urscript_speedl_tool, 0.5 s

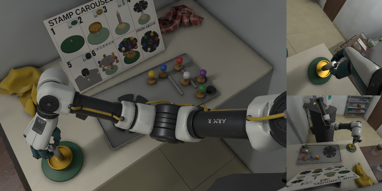R -259 756 273, 1 100 0, -51 1 -86, 18, tips 14 30 124, 23 64 125, 6 64 125, -10 43 56, -22 42 51. Base. Camera 885, 1 85 52, 100 -2 0

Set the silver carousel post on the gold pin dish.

speedl(in_tool([0.003, 0.000, 0.002, 0.00, 0.01, 2.05]), a=5)
rq_move(246)
set_thumb([0.000, 0.000, 0.000])
set_index([0.000, 0.000, 0.000])
set_middle([0.000, 0.000, 0.000])
set_ring([0.000, 0.000, 0.000])
set_little([0.000, 0.000, 0.000])
set_base([0.000, 0.000, 0.000])
